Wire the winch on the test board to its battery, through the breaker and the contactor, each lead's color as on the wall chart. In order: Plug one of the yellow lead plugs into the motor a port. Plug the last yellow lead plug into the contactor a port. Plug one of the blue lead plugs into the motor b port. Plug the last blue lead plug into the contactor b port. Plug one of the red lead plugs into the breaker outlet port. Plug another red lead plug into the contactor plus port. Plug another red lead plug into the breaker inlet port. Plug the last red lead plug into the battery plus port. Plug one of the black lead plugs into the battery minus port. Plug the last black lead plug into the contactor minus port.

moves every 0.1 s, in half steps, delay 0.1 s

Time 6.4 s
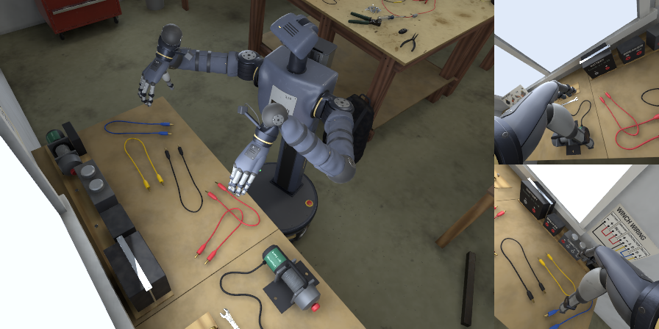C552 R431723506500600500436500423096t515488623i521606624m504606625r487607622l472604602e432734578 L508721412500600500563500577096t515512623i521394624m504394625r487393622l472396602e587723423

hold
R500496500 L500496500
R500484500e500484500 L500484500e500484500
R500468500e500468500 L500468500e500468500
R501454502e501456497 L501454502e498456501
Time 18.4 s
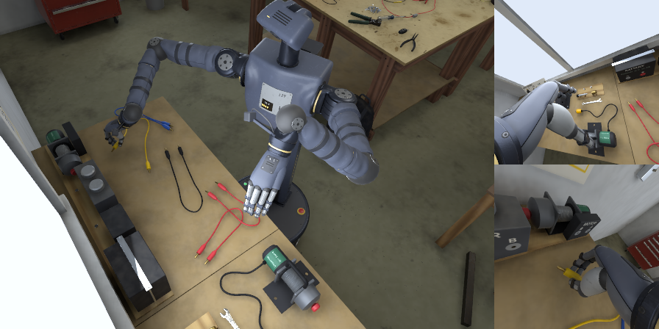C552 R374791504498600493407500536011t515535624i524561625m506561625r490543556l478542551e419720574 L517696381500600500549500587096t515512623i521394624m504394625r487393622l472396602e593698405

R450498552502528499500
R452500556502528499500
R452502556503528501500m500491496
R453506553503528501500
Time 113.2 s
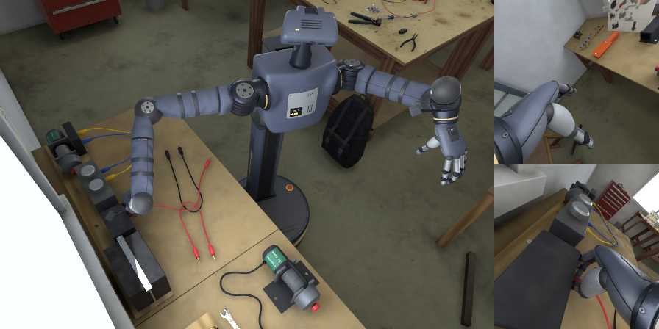C552 R405795422492600499445497584009t511532624i528554624m506557624r490543556l478542551e427712471 L645696408500600500465500594096t515512623i521394624m504394625r487393622l472396602e674698481

Rt510534485m499491496
hold
R493504493t511532486i495484493
hold
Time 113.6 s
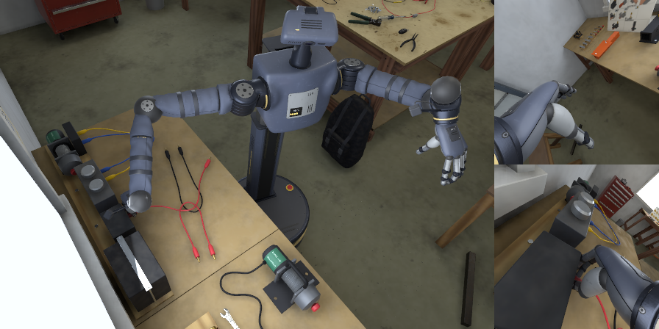C552 R405795422494600496445500584008t511533624i525555625m505557624r490543556l478542551e426711473 L645696408500600500465500594096t515512623i521394624m504394625r487393622l472396602e674698481

hold
R492504495496500498500
R490506495492500495500t512531486i495483491
R490506495492498495500
R490506495492498495500
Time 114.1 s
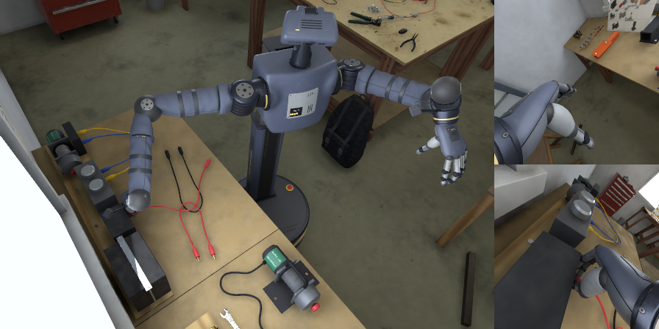C552 R405795422496600494446503584007t512533624i526554625m505557624r490543556l478542551e426711474 L645696408500600500465500594096t515512623i521394624m504394625r487393622l472396602e674698481

R489506490498500501500
R488504489506500506500
R490504487506500506500t512533485i492484492
R491504489503498505500
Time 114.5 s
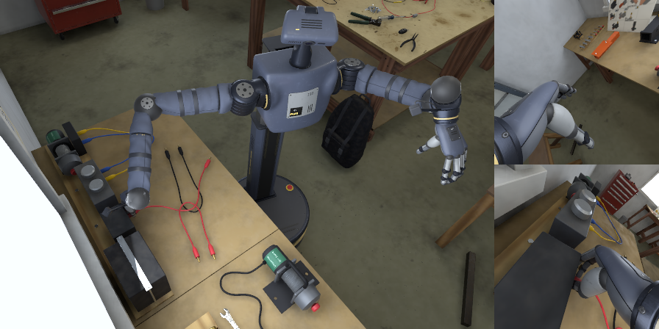C552 R405795422496600494446503584007t513532624i528553624m505556624r490543556l478542551e426711474 L645696408500600500465500594096t515512623i521394624m504394625r487393622l472396602e674698481

R490504492502498503500
Rt513532486i501484493m501492496
hold
hold
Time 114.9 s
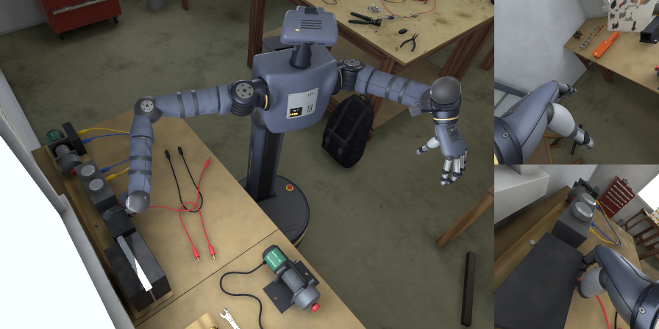C552 R404795421494600496445500583007t512533624i519554624m505556624r490543556l478542551e427711472 L645696408500600500465500594096t515512623i521394624m504394625r487393622l472396602e674698481

R493506497i496482492m499491496
R493506497
R497506499
R502506503i502484493m500492496
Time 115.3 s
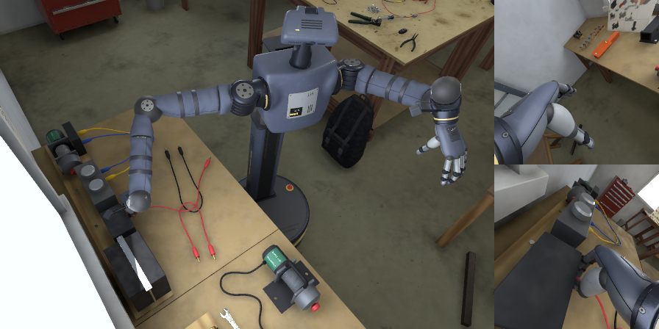C552 R404795421494600496445500583007t513533624i518554624m505556624r490543556l478542551e426711473 L645696408500600500465500594096t515512623i521394624m504394625r487393622l472396602e674698481

R505506504
R505506504
R503506505
hold
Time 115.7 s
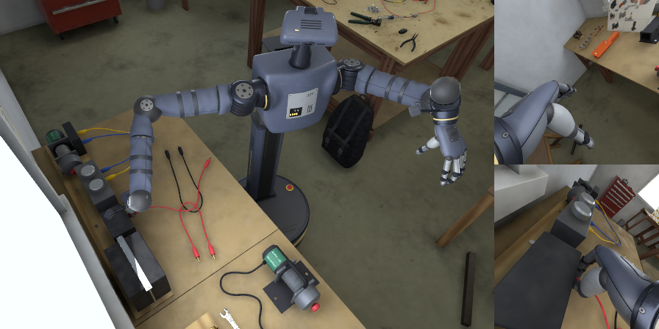C552 R405795422493600495445500583007t514533624i518554624m506556624r490543556l478542551e426711473 L645696408500600500465500594096t515512623i521394624m504394625r487393622l472396602e674698481

hold
Rt507524491i502486494m500494497
R502506503t502509498i501496499m500498499
Rt500499500i499501500m500501500
Rt500498500i497502500m500502500
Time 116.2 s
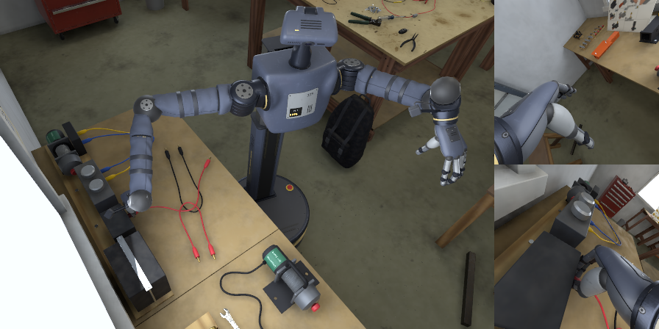C552 R405795422493600495445500583008t515533624i521555625m506556624r490543556l478542551e426711474 L645696408500600500465500594096t515512623i521394624m504394625r487393622l472396602e674698481

Rt500498499i499503500m500504500
Rt500497499i499504500m500505500
Rt500490500i501512500m500512501r500498504l500499502
Rt500490500i501512500r500499503l501498506
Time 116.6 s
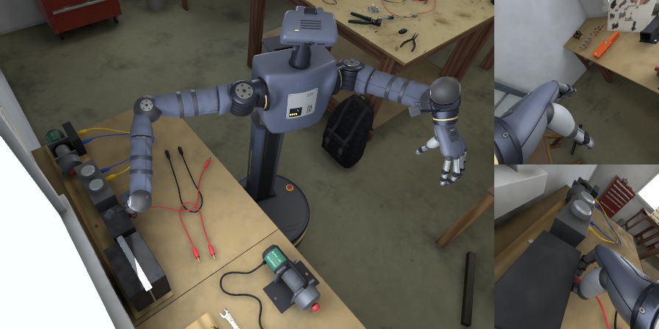C552 R405796422494600496445500583015t514529624i518558625m506560624r490543556l478542551e426711473 L644696408500600500465500594096t515512623i521394624m504394625r487393622l472396602e674698481

Rt501493500i503510500m500508501r500498507
Rt501499500r500499504l500499502
Rt500502500i503502500r500500504l500500502
Ri503501500r500500502
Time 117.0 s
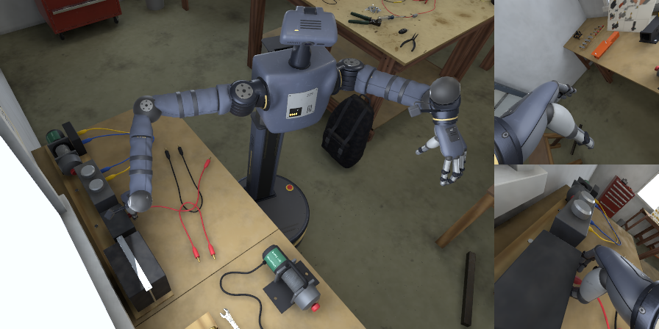C552 R405796422494600496445500583035t515520624i521571625m506571625r490541562l479539557e426711473 L644696408500600500465500594096t515512623i521394624m504394625r487393622l472396602e674698481

Rr500500502
R500494500r500500502l500500502
R501484502r500500502
R504474502r500499501e495502515
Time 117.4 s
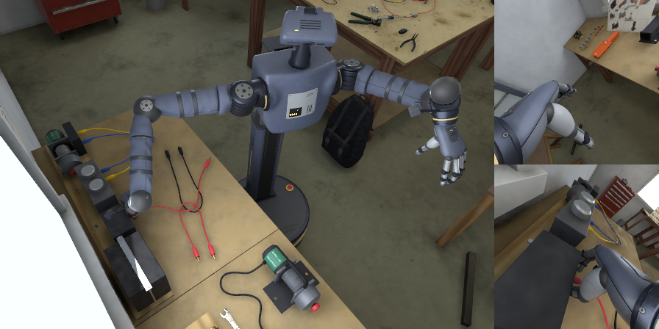C552 R405795422494600496445500583034t515522624i524571625m506571625r490541565l479539558e426711473 L644696408500600500465500594096t515512623i521394624m504394625r487393622l472396602e674698481

R505466504
R508464505
R509466506
R508476505
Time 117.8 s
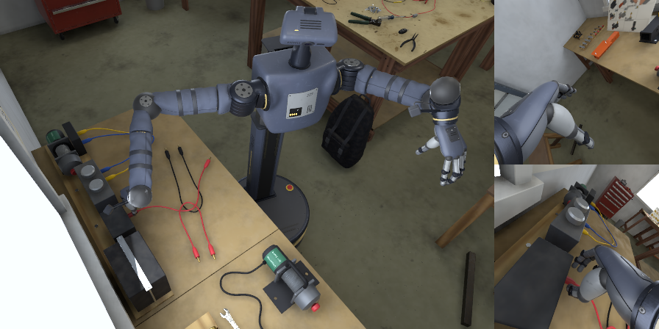C552 R406788423494600496445500583034t515522624i524571625m506571625r490540566l478539560e425710477 L644696408500600500465500594096t515512623i521394624m504394625r487393622l472396602e674698481

R503486505
hold
hold
hold
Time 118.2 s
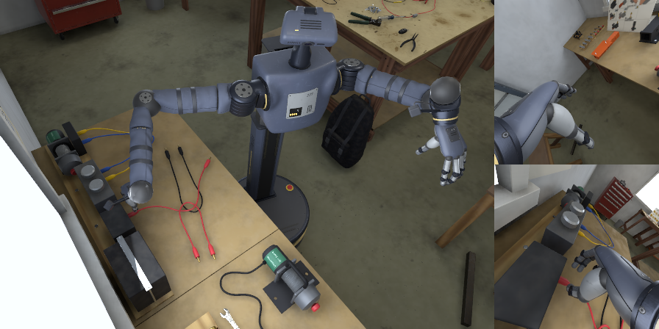C552 R407785424494600496445500583034t515522624i524571625m506571625r490540566l478539560e425710479 L644696408500600500465500594096t515512623i521394624m504394625r487393622l472396602e674698481

R504498502500504500500
R509496506500508500500
R515494512500514500500
R519492519500520500500
R523490526500524500500
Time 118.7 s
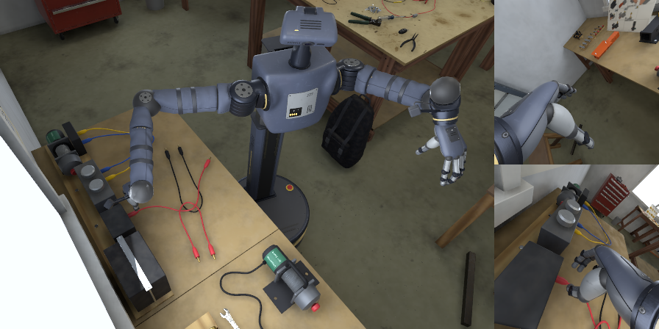C552 R410784426493600496452500588034t515522624i524571625m506571625r490540566l478539560e425710480 L644696408500600500465500594096t515512623i521394624m504394625r487393622l472396602e674698481

R526488531502530499500
R528486534501534497500
R533488534499534498500e499484517
R534490535500536500500
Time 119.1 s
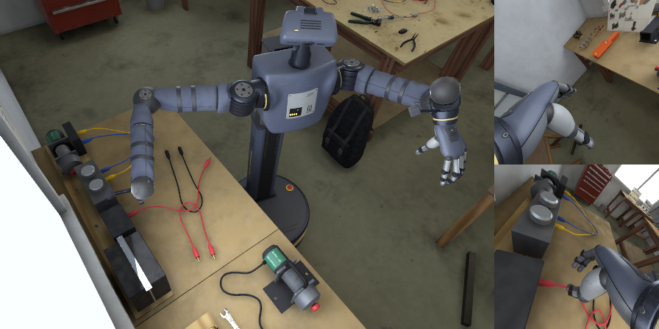C552 R415781432493600498471500596034t515522624i524571625m506571625r490540566l478539560e425709483 L644696408500600500465500594096t515512623i521394624m504394625r487393622l472396602e674698481

R532492536502536499500e500482514
R531494535501536497500e501478516
R533496534501536497500e501474516
R531498535501536497500
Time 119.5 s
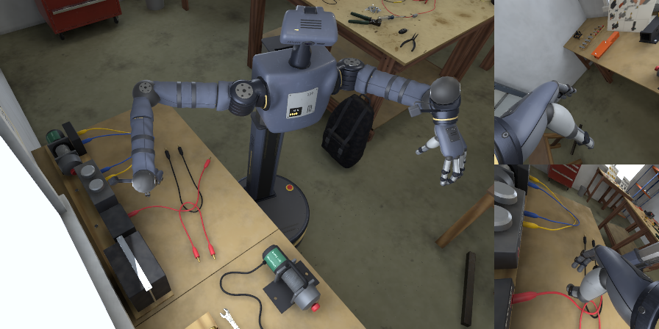C552 R422780440493600500498500600034t515522624i524571625m506571625r490540566l478539560e425704487 L644696408500600500465500594096t515512623i521394624m504394625r487393622l472396602e674698481

R531498535499534498500
R531498535499534498500
R532498532501536497500
R532498532502536499500
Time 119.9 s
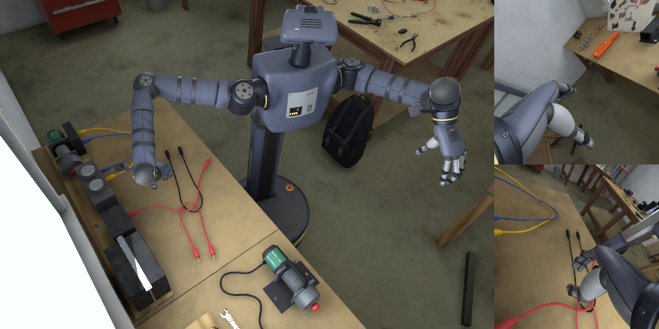C552 R429779447494600501525501597034t515522624i524571625m506571625r490540566l478539560e425701492 L644696408500600500465500594096t515512623i521394624m504394625r487393622l472396602e674698481

R532498532500536500500
R532496532499536498500
R531496535501534497500
R531498535501534497500
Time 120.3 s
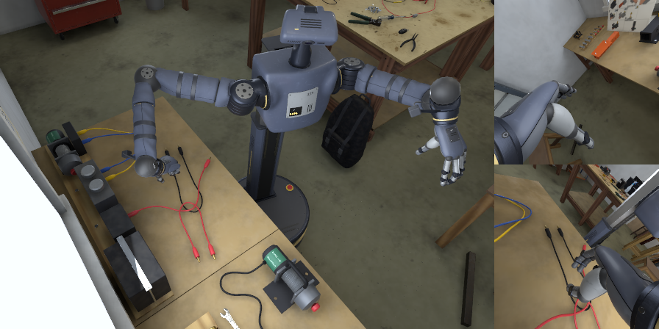C552 R436779454495600503551500586034t515522624i524572625m506571625r490540566l478539560e425699500 L644696407500600500465500594096t515512623i521394624m504394625r487393622l472396602e674698481

R533502534499536498500
R533506534500536500500
R531506535500536500500
R529508536500536500500
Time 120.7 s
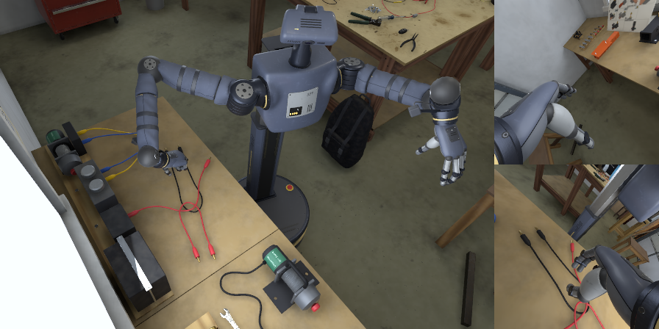C552 R444779462496600504572500569034t515522624i524571625m506571625r490540566l478539560e427696509 L644696408500600500465500594096t515512623i521394624m504394625r487393622l472396602e674698481

R528512534499534498500e512496546
R527518532501534497500
R527520532502536499500
R532522532500536500500e518498543
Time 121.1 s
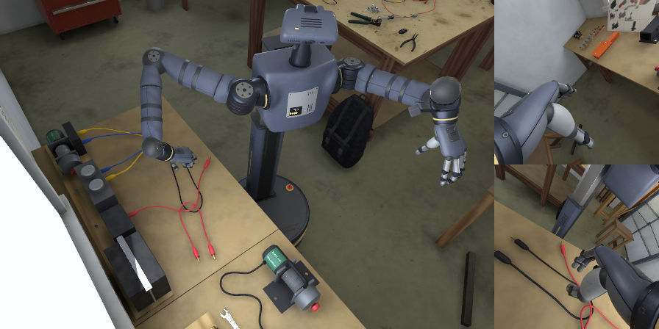C552 R450782470498600505588500547034t515522624i524571625m506571625r490540566l478539560e430694518 L644696408500600500465500594096t515512623i521394624m504394625r487393622l472396602e674698481

R536522532500536500500
R535522533500536500500e519486535
R533524534500534500500e519472523
R532526536500534500500e518468517
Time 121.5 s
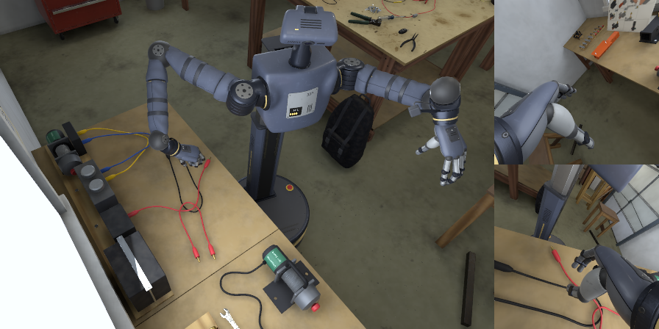C552 R458787477499600506598500521034t515522624i524571625m506571625r490540566l478539560e434692527 L644696408500600500465500594096t515512623i521394624m504394625r487393622l472396602e674698481

R529526536499536498500e517470515
R529526536499536498500e515474512
R528528534500534500500e512480509
R529526531500532500500e509486504
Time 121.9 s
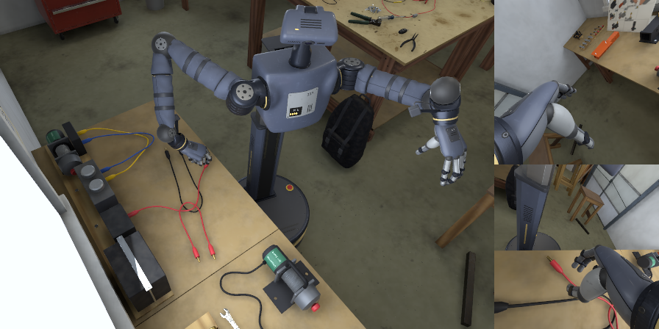C552 R465793485501600506600499494034t515522624i524571625m506571625r490540566l478539560e437686530 L644696408500600500465500594096t515512623i521394624m504394625r487393622l472396602e674698481

R528524525500530500500e507490503
R521522522500524500500e502494499
R516518518500518500500e500496496
R510512513500512500500e498498497
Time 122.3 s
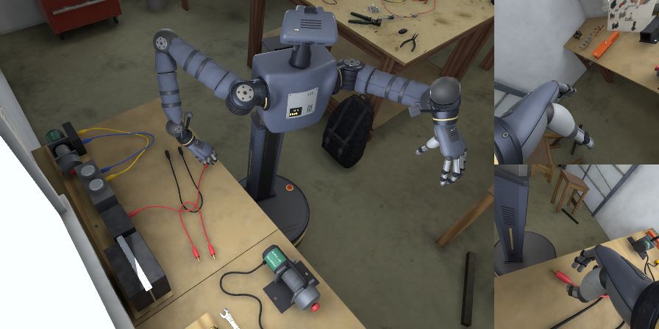C552 R471799491502600506596500472034t515522624i524571625m506571625r490540566l478539560e438683530 L645696408500600500465500594096t515512623i521394624m504394625r487393622l472396602e674698481

R504508507500508500500e498500497
R502504503
R501502502
hold
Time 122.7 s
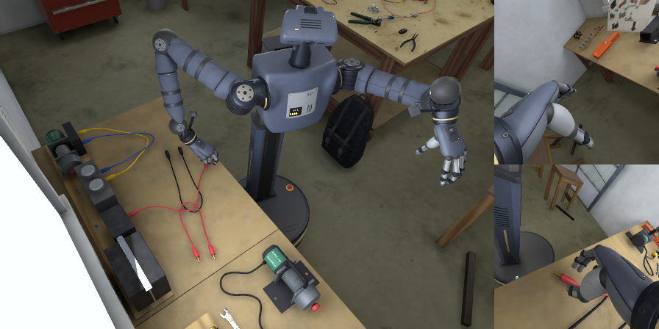C552 R472801493502600506594500465034t515522624i524571625m506571625r490540566l478539560e438683529 L644696408500600500465500594096t515512623i521394624m504394625r487393622l472396602e674698481

hold
R497502499e496500493
R493506500
R492514498e490508485
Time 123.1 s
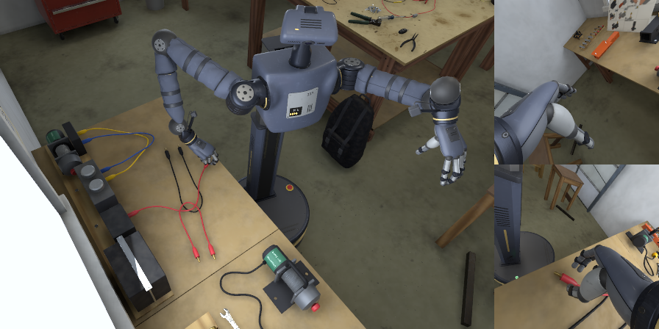C552 R472801493502600506594500465034t515522624i524572625m506571625r490540566l478539560e438683529 L645696408500600500465500594096t515512623i521394624m504394625r487393622l472396602e674698481

R492520498
R496522500500498500500e486514481
R498522501
R503516501e489510483
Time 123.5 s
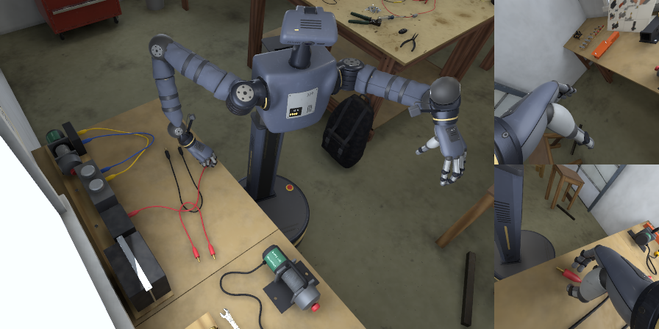C552 R470806493502600506594500466034t515522624i524572625m506571625r490540566l478539560e435686525 L644696408500600500465500594096t515512623i521394624m504394625r487393622l472396602e674698481

R502508499
hold
hold
R501500502
hold
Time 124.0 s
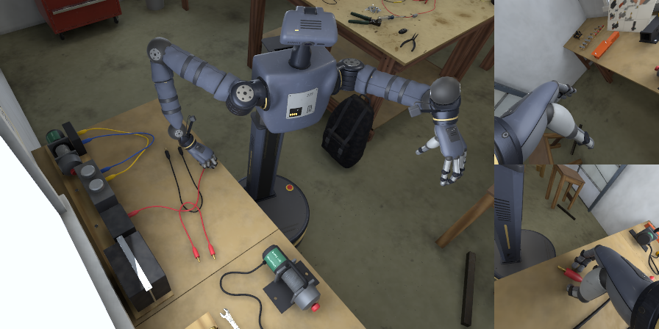C552 R471808492502600506594500466034t515522624i524572625m506571625r490540566l478539560e434688523 L645696408500600500465500594096t515512623i521394624m504394625r487393622l472396602e674698481

Rt500503500i500498500m500496500
Rt500504500i500497500
Rm500495500
Rt500503500i500497500m500496500
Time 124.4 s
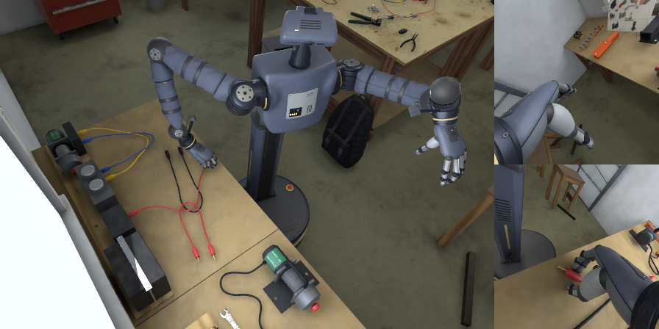C552 R471808493502600506594500466028t515525624i524569625m506568625r490540566l478539560e434688523 L644696408500600500465500594096t515512623i521394624m504394625r487393622l472396602e674698481

Rt500503500i500497500m500496500
Rm500496500
Rt500503500i500497500m500495500
Rt500503500i500497500m500495500
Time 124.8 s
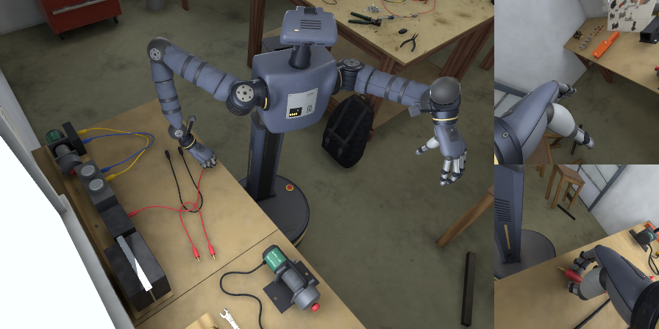C552 R471808493502600506594500466021t515528624i524566625m506563625r490540566l478539560e434688523 L644696408500600500465500594096t515512623i521394624m504394625r487393622l472396602e674698481

Rt500503500m500495500
Rt500503500i500497500m500495500
Rt500499500i500497501m501500500
hold
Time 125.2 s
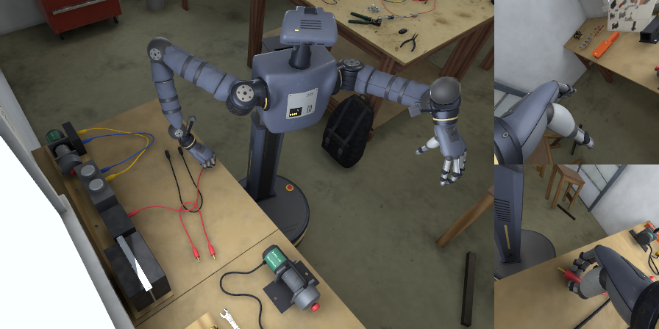C552 R471807493502600506594500466016t515530624i524563625m506558626r490540566l478539560e434687523 L645696408500600500465500594096t515512623i521394624m504394625r487393622l472396602e674698481

Ri500496500
Ri500494500
Ri500494500
Ri500494500
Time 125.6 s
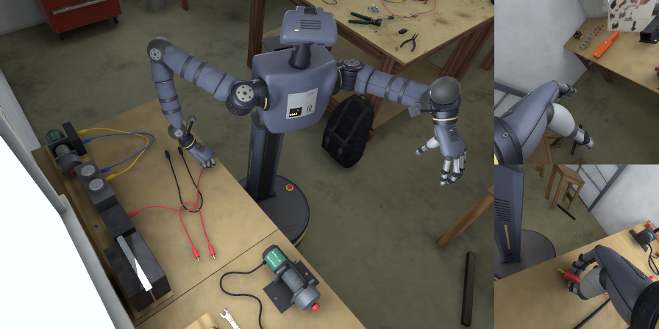C552 R471808493502600506594500466015t515528624i524558626m507559625r490540566l478539560e434688523 L644696408500600500465500594096t515512623i521394624m504394625r487393622l472396602e674698481

Rt500505499i499498499m499498499
Rt501512497i499497498m499495498r500500498l501500498
Rt502518495i498494497m499493497r500500497
Rr500500497l501500497
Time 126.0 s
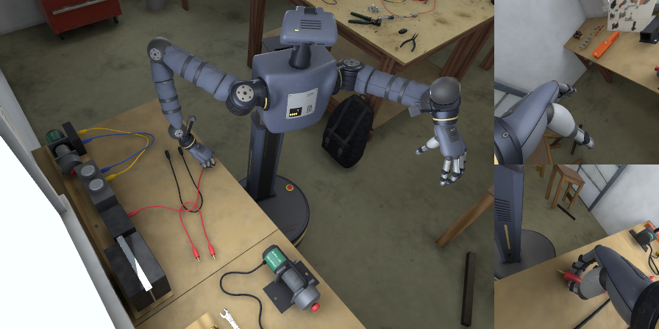C552 R471808493502600506594500466012t515530624i524557626m506558625r490540565l479539559e434688523 L644696408500600500465500594096t515512623i521394624m504394625r487393622l472396602e674698481

Rt502515496i498491497m500493497r500500497
R500494500r500500497l500500498
R497486499500498500500r500500497l500500498e500484493
R494474499500494500500r500500497l500500498
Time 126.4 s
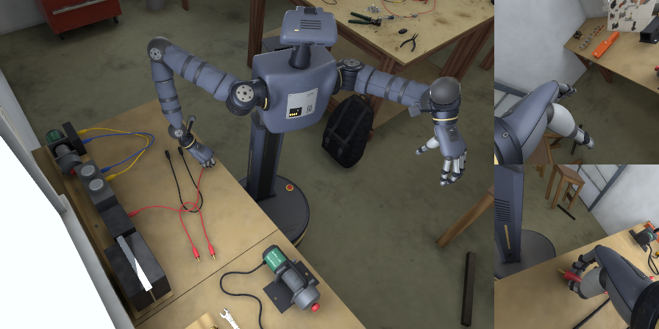C552 R471807493502600506594500466011t515531624i523557626m506558625r490540561l479540556e434687523 L644696408500600500465500594096t515512623i521394624m504394625r487393622l472396602e674698481

R491464501500490500500e510458482
R486456500500486500500r500501497l500501498e515448474
R480452498500480500500e517446471
R475460501500472500500e513454464
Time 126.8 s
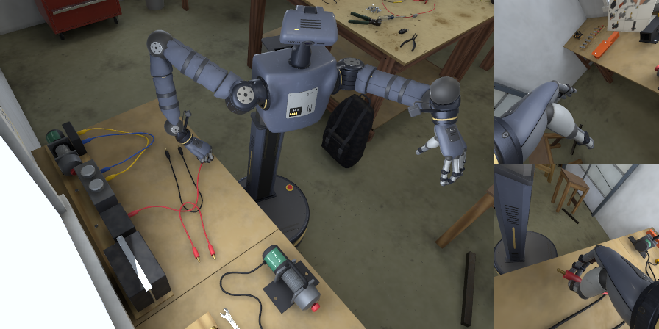C552 R468798492502600506597500475011t515531624i523557626m507558625r490540558l479540553e436678519 L644696408500600500465500594096t515512623i521394624m504394625r487393622l472396602e674698481

R471470502500466500500r499501499l500501498e507464458
R464476503500466500500
R460478504500464500500
R458480505499464498500t501514496r500502499
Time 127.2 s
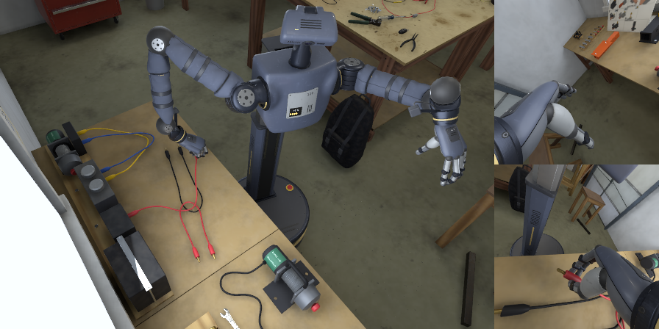C552 R461791493500600506600500500011t515531624i523557626m507558625r490541557l478541551e438670512 L644696407500600500465500594096t515512623i521394624m504394625r487393622l472396602e674698481

R457482506500464500500
R455486504498464501500
R458490500500464500500
R460494499500464500500
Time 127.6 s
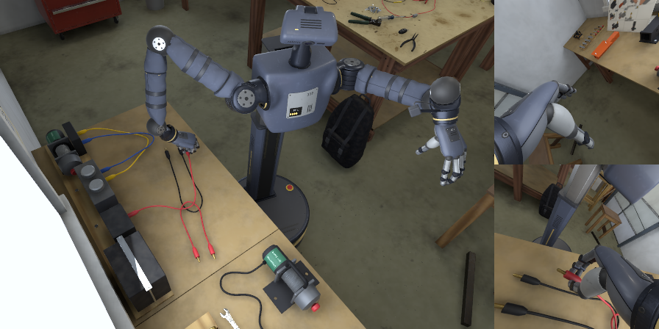C552 R451788494499600505596500528011t515531624i523557626m507558625r490543556l478541551e439667508 L644696408500600500465500594096t515512623i521394624m504394625r487393622l472396602e674698481

R462496496500464500500
R464498492500464500500
R465500489500464500500
R465502486500464500500
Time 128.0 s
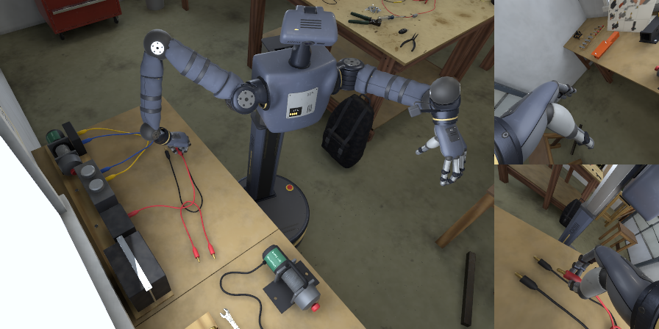C552 R442787492498600504585499553011t515531624i523557626m507558625r490543556l478541551e438668503 L644696408500600500465500594096t515512623i521394624m504394625r487393622l472396602e674698481

R464502484500464500500
R462500481500464500500e492510484
R460500478500464500500
R462502477498464501500
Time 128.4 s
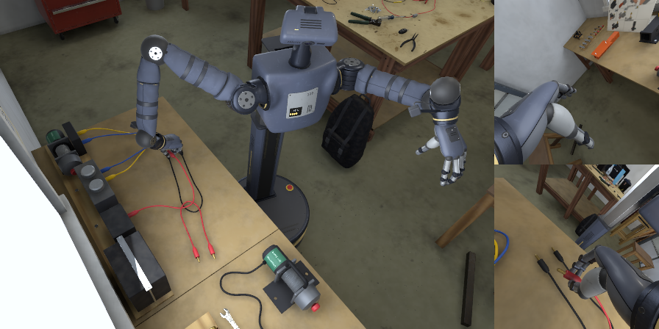C552 R434787488497600504567499575011t515531624i523557626m507558625r490543556l478541551e436670498 L644696407500600500465500594096t515512623i521394624m504394625r487393622l472396602e674698481

R465502477500464500500
R464502476500464500500
R464502473500464500500
R468504471498464501500
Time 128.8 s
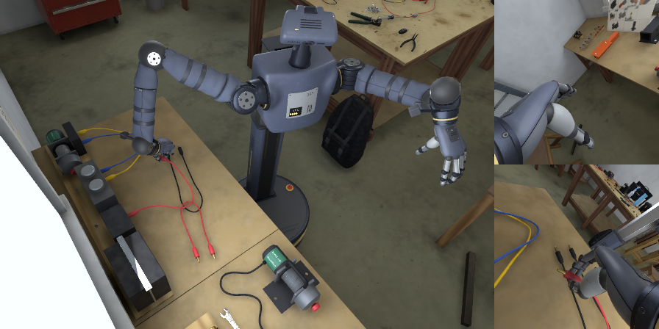C552 R426788483497600502543499590011t515531624i523557626m507558625r490543556l478541551e434672494 L644696408500600500465500594096t515512623i521394624m504394625r487393622l472396602e674698481

R470504471500464500500
R474506469499464498500
R475506468499464498500e493514488
R478506469500464500500
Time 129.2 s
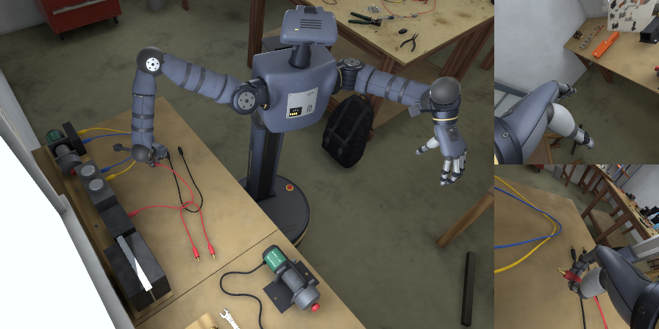C552 R419789476498600501517499599011t515531624i523557626m507558625r490543556l478541551e433674489 L644696408500600500465500594096t515512623i521394624m504394625r487393622l472396602e674698481

R478506469500464500500
R480508468500464500500
R482510467500464500500
R482512467501464497500
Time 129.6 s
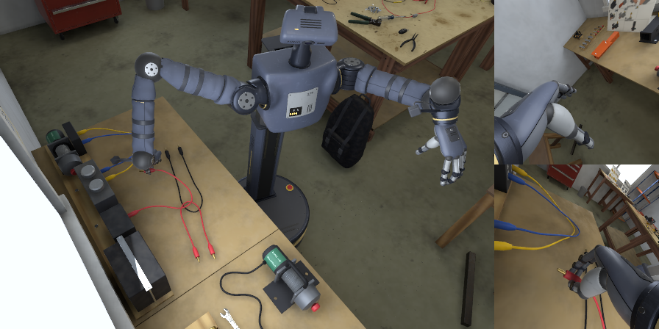C552 R414790469498600501489499599011t515531624i523557626m507558625r490543556l478541551e432677486 L644696408500600500465500594096t515512623i521394624m504394625r487393622l472396602e674698481

R480514468501466497500
R481516469500468500500
R486514473500470500500
R490510476499474498500
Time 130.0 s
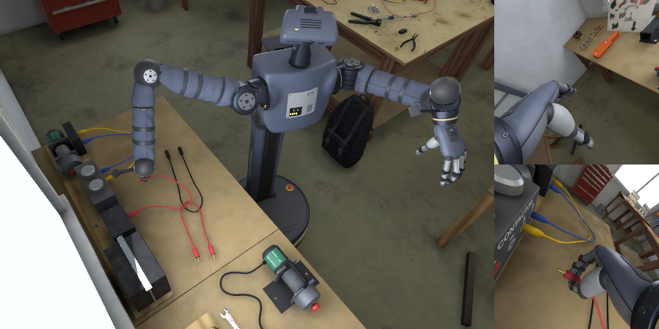C552 R410794462499600501464499593011t515531624i523557626m507558625r490543556l478541551e431681482 L644696408500600500465500594096t515512623i521394624m504394625r487393622l472396602e674698481

R493506478499480498500
R496504486500486500500
R497504492500492500500
hold
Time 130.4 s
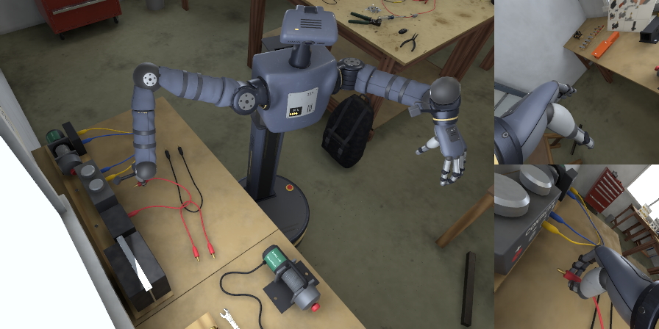C552 R409795458500600501451499587011t515531624i523557626m507558625r490543556l478541551e431682480 L644696408500600500465500594096t515512623i521394624m504394625r487393622l472396602e674698481

hold
hold
R493500497498498501500
R488502491499496503500
R478502483499494503500
